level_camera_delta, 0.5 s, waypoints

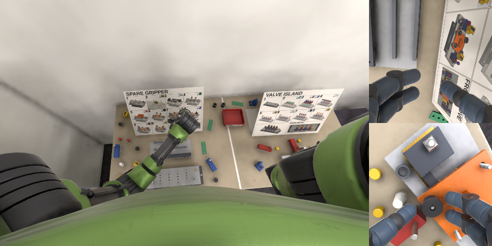R 695 870 189, -5 99 -9, -44 -10 -89, 32, tips 0 -25 145, 12 25 147, -12 24 147. L 0 833 333, -1 100 0, -9 0 100, 23, tips 0 20 146, 12 -20 147, -12 -20 147. Base. Head -4 67. Camera 965, 0 92 39, 100 0 0

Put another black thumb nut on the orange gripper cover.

R500465499510500494499t500501499i500500500m500501500 L436391511500484500507t500503500i500497500m500497500 B500500500
